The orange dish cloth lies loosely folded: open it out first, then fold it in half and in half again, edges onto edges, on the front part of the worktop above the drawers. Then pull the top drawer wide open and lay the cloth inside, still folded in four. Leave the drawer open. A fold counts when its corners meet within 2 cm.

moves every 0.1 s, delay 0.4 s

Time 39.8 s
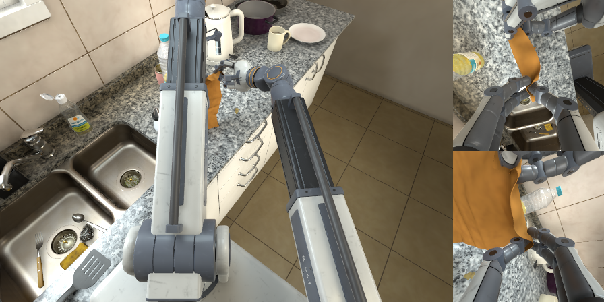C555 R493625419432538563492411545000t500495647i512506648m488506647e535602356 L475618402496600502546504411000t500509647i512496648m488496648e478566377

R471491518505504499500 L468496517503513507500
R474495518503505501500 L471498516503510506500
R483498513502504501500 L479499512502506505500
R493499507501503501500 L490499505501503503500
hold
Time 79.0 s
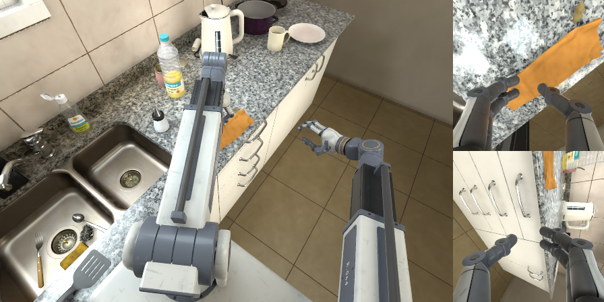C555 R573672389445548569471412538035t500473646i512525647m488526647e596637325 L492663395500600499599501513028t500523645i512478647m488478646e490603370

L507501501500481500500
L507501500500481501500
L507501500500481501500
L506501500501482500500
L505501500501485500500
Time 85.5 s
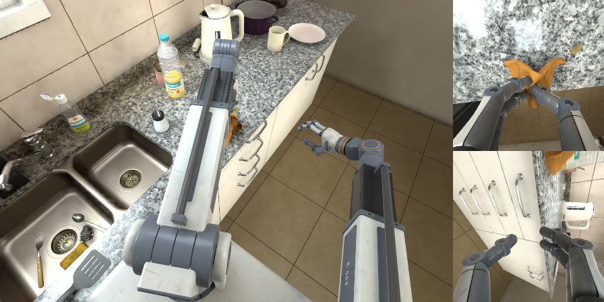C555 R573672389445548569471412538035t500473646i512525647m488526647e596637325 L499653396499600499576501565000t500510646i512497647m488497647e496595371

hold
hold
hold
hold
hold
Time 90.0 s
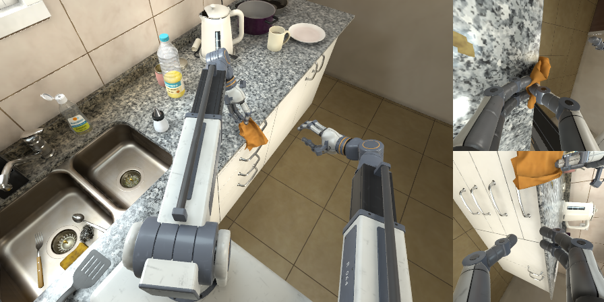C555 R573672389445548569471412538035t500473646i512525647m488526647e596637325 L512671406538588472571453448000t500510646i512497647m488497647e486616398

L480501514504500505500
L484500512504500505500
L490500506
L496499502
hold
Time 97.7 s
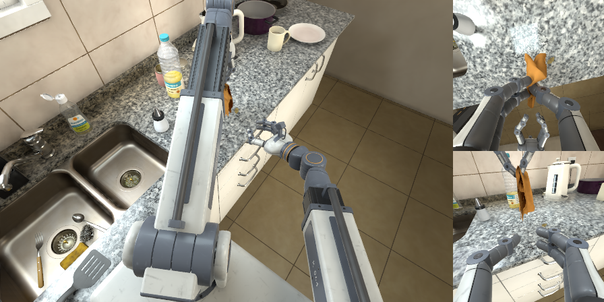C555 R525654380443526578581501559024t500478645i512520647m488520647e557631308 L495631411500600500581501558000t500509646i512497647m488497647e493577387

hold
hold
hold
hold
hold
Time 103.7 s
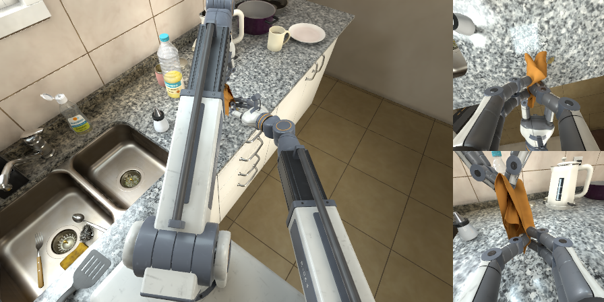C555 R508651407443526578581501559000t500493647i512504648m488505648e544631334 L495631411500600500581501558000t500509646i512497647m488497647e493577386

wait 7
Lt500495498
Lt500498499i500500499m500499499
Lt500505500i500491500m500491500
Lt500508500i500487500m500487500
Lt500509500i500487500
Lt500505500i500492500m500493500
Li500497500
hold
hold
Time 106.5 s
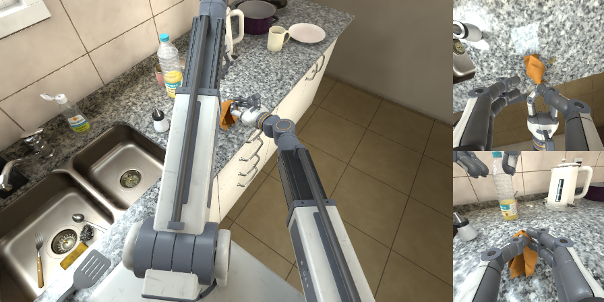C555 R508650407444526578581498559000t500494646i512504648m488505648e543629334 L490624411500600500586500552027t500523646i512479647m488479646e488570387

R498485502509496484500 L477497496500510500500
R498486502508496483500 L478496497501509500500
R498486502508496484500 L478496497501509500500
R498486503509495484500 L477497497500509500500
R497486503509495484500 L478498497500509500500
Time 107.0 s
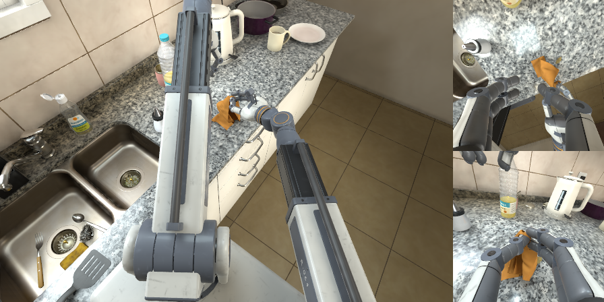C555 R507644408446530578573471562000t500494646i512504647m488505648e541623335 L480622410500600499592500538028t500523646i512478647m488478646e479569386

R496487502509496483500 L478498497500509500500
R495486502508496484500 L478499496500510501500
R493483503506495484500 L479500495500510501500
R491479505505495483500 L481501495500510500500
R488478505504495482500 L482501495500511500500
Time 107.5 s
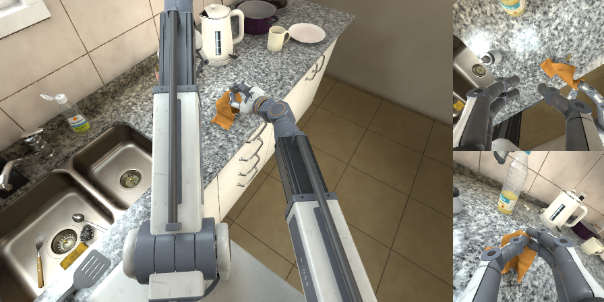C555 R506638410448533579556443560000t500494646i512504647m488505648e539616336 L469621409500600500597500523028t500523646i512478647m488478646e470568385

R485477506503495482500 L482502495500511500500
R483477506502494482500 L483502494500511500500
R483476506502494482500 L483503494500511500500
R483476506502495482500 L483503494500511500500
R483476506502495482500 L483504494500511500500
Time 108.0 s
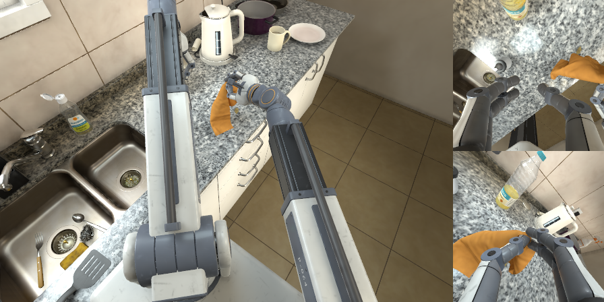C555 R501630413453540578531424558000t500494646i512504647m488505648e532604340 L458622407500600500600500505028t500523646i512478647m488478646e462569383

R483477505502495483500 L484504494500511500500
R484478505502495483500 L484504494501511501500
R485480505502495485500 L486503494501510501500
R488483504502496487500 L488502495500508500500
R492488502502497491500 L492501496500505500500
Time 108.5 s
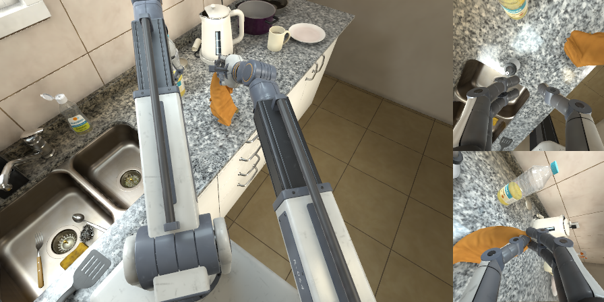C555 R494620416459551576504418557000t500494646i512504647m488505648e523593345 L450624405500600499599500488028t500523646i512478647m488478646e456571382

R495492500501498495500 L495500497500503500500
hold
R500497499500500499500
hold
hold
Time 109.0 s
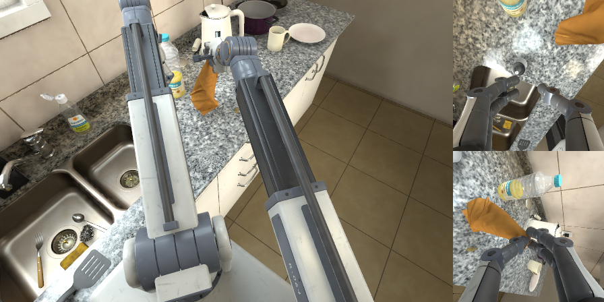C555 R487612419467557575478418553000t500494646i512504647m488505648e513582349 L443627403500600500596500472028t500523646i512478647m488478646e450573379

hold
hold
hold
L501498499
hold
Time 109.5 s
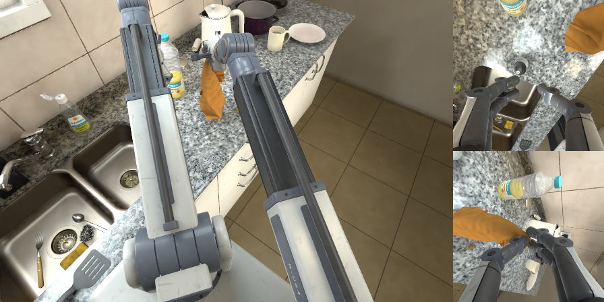C555 R487611419468558575477418553000t500494646i512504647m488505648e513581349 L443627403500600500596500472028t500523646i512478647m488478646e450573379

hold
hold
hold
hold
hold
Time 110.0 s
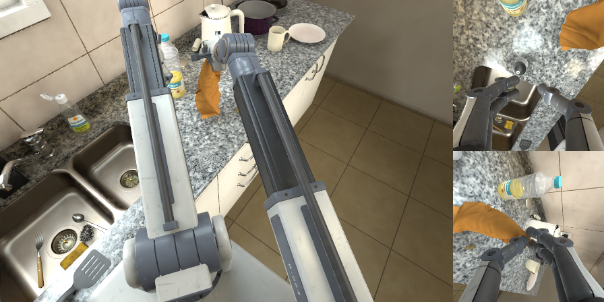C555 R487611419468558575477418553000t500494646i512504647m488505648e513581349 L443627403500600500596500472028t500523646i512478647m488478646e450573379

hold
hold
hold
hold
hold
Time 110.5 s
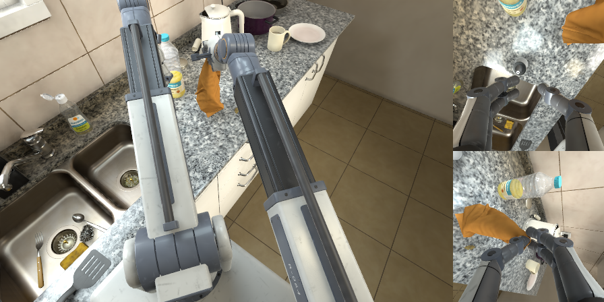C555 R487611419468558575477418553000t500494646i512504647m488505648e513581349 L443627403500600500596500472028t500523646i512478647m488478646e450573379

hold
hold
hold
hold
hold
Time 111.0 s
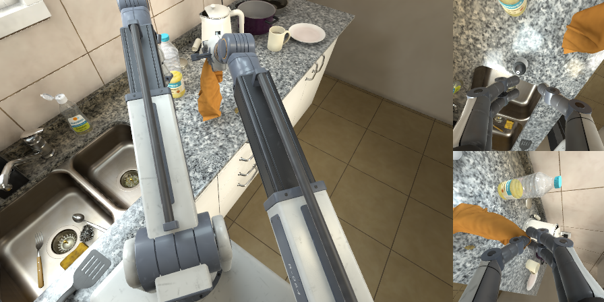C555 R487611419468558575477418553000t500494646i512504647m488505648e513581349 L443627403500600500596500472028t500523646i512478647m488478646e450573379

hold
hold
hold
hold
hold
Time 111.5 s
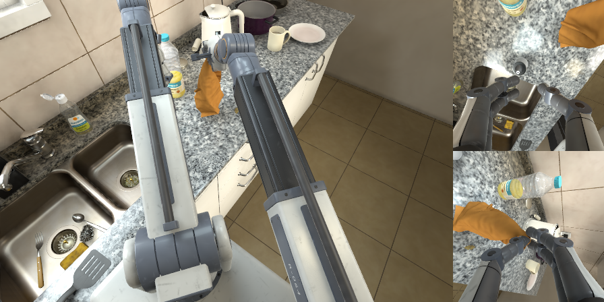C555 R487611419468558575477418553000t500494646i512504647m488505648e513581349 L443627403500600500596500472028t500523646i512478647m488478646e450573379

hold
hold
hold
hold
hold
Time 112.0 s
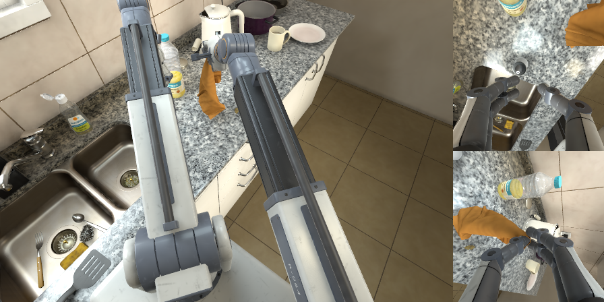C555 R487611419468558575477418553000t500494646i512504647m488505648e513581349 L443627403500600500596500472028t500523646i512478647m488478646e450573379

hold
hold
hold
hold
hold
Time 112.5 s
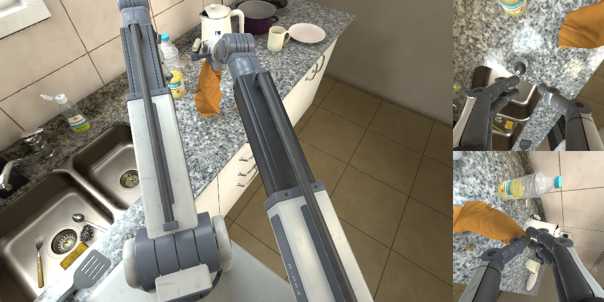C555 R487611419468558575477418553000t500494646i512504647m488505648e513581349 L443627403500600500596500472028t500523646i512478647m488478646e450573379

hold
hold
hold
hold
hold
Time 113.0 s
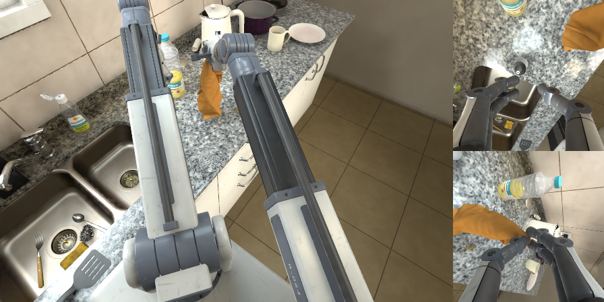C555 R487611419468558575477418553000t500494646i512504647m488505648e513581349 L443627403500600500596500472028t500523646i512478647m488478646e450573379

hold
hold
hold
hold
hold
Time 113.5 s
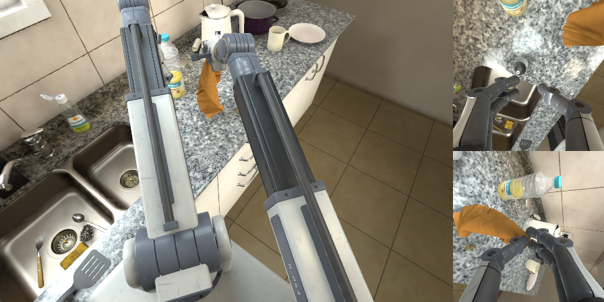C555 R487611419468558575477418553000t500494646i512504647m488505648e513581349 L443627403500600500596500472028t500523646i512478647m488478646e450573379

hold
hold
hold
hold
hold
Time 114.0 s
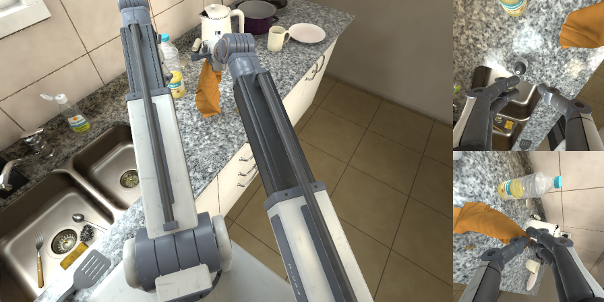C555 R487611419468558575477418553000t500494646i512504647m488505648e513581349 L443627403500600500596500472028t500523646i512478647m488478646e450573379

hold
hold
hold
hold
hold
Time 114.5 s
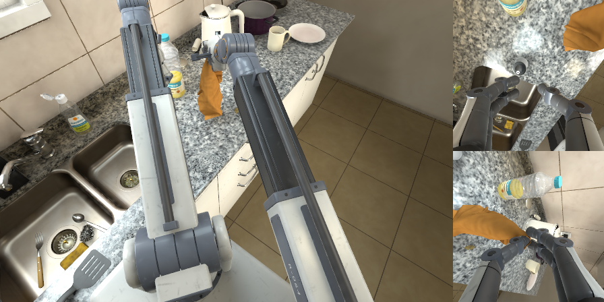C555 R487611419468558575477418553000t500494646i512504647m488505648e513581349 L443627403500600500596500472028t500523646i512478647m488478646e450573379

hold
hold
hold
hold
hold
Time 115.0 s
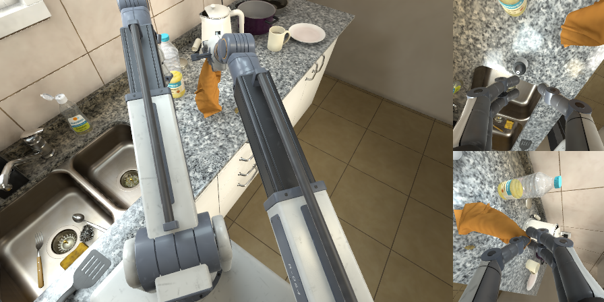C555 R487611419468558575477418553000t500494646i512504647m488505648e513581349 L443627403500600500596500472028t500523646i512478647m488478646e450573379

hold
hold
hold
hold
hold
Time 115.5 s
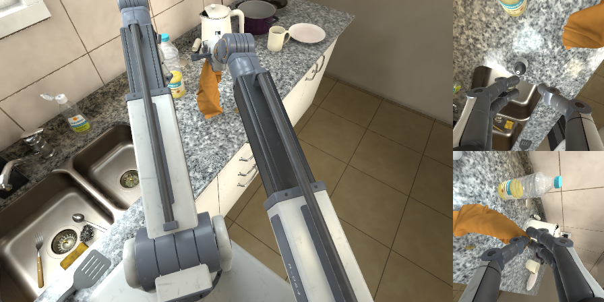C555 R487611419468558575477418553000t500494646i512504647m488505648e513581349 L443627403500600500596500472028t500523646i512478647m488478646e450573379

hold
hold
hold
hold
hold
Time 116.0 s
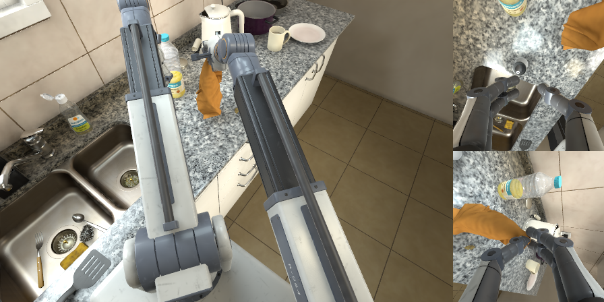C555 R487611419468558575477418553000t500494646i512504647m488505648e513581349 L443627403500600500596500472028t500523646i512478647m488478646e450573379

hold
hold
hold
hold
hold
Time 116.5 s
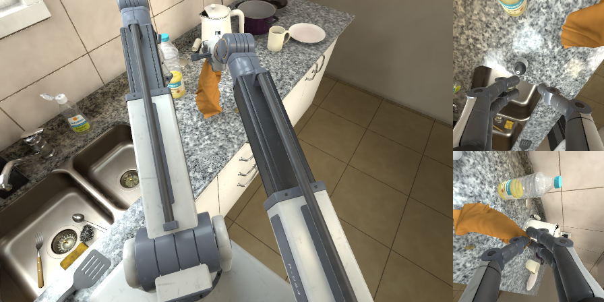C555 R487611419468558575477418553000t500494646i512504647m488505648e513581349 L443627403500600500596500472028t500523646i512478647m488478646e450573379

hold
hold
hold
hold
hold
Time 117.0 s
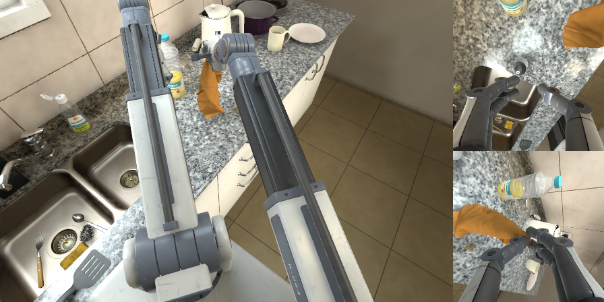C555 R487611419468558575477418553000t500494646i512504647m488505648e513581349 L443627403500600500596500472028t500523646i512478647m488478646e450573379

hold
hold
hold
hold
hold
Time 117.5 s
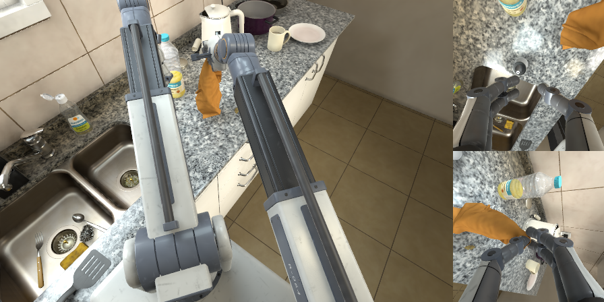C555 R487611419468558575477418553000t500494646i512504647m488505648e513581349 L443627403500600500596500472028t500523646i512478647m488478646e450573379

hold
hold
hold
hold
hold
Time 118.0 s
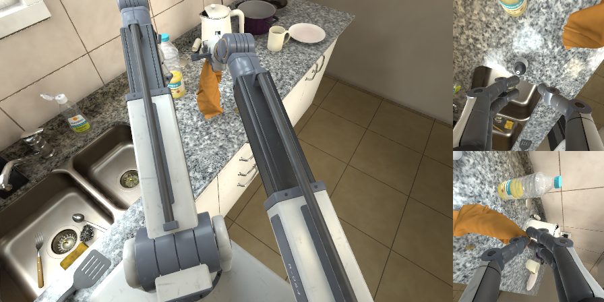C555 R487611419468558575477418553000t500494646i512504647m488505648e513581349 L443627403500600500596500472028t500523646i512478647m488478646e450573379

hold
hold
hold
hold
hold
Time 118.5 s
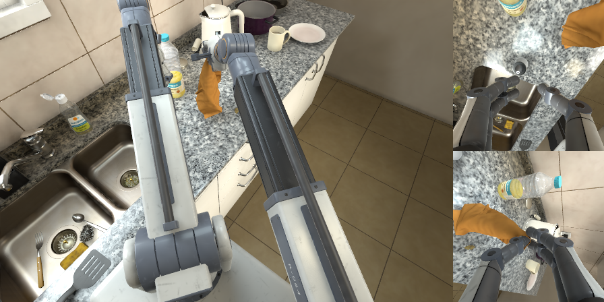C555 R487611419468558575477418553000t500494646i512504647m488505648e513581349 L443627403500600500596500472028t500523646i512478647m488478646e450573379

hold
hold
hold
hold
hold
